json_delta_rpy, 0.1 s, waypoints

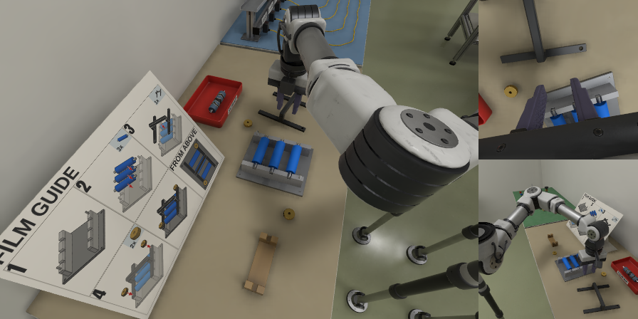R 646 -81 101, -1 0 -100, -99 14 1, 34. Base. Camera 590 429 576, 22 -52 -82, -94 -33 -4

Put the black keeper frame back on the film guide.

{"arm": {"position": {"x": 1.3, "y": -32.6, "z": 0.5}, "rotation": {"roll": 0.2, "pitch": -0.3, "yaw": 2.0}}, "base": {"forward": 0.2, "left": -0.5, "turn_left": 0.0}}
